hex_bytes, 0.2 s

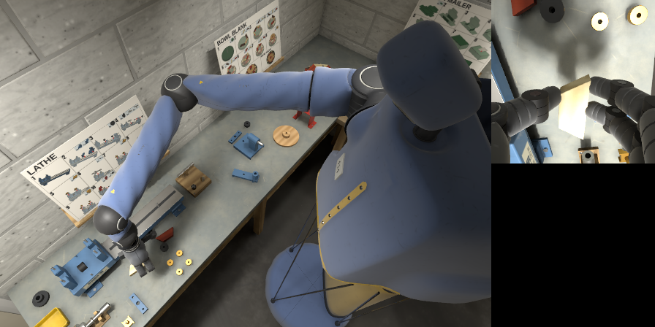R -387 1142 292, -8 100 -6, 60 0 -80, 26, tips 0 -24 175, 15 24 177, -15 24 177. Base. Camera 2106, 0 84 54, 100 0 0

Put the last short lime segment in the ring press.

A2477C7298148208DFEDC800800800800800800800800800800800800
